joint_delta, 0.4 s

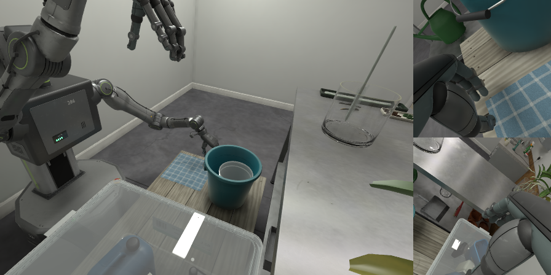R joints 127 19 27 15 -115 15, 703 -93 842, 0 0 -100, 100 0 0, 114, tips 18 -13 147, 25 124 148, 5 125 149, -15 125 145, -33 123 122. L joints 21 41 91 38 -74 7, 679 502 76, 0 0 -100, -100 0 0, 36, tips 18 -29 148, 25 -82 149, 5 -82 149, -15 -83 145, -33 -86 130. Torso joints 309. Camera 1016 -545 950, -28 79 -55, 92 38 8

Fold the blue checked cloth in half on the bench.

R500500501500499500500 L490456427471571453499t500501500i500500500m500499500r500500499l500500500
